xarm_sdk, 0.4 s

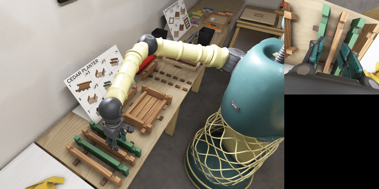R 853 -32 117, -1 0 -100, 81 59 -1, 47. Camera 915 410 854, -27 -65 -71, -92 38 0
arm.set_servo_cartesian([852.7, -32.4, 117.1, -179.4, -0.3, 125.9])
arm.set_gripper_position(353)

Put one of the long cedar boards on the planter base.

arm.set_servo_cartesian([863.1, -24.1, 113.3, -180.1, 0.1, 125.9])
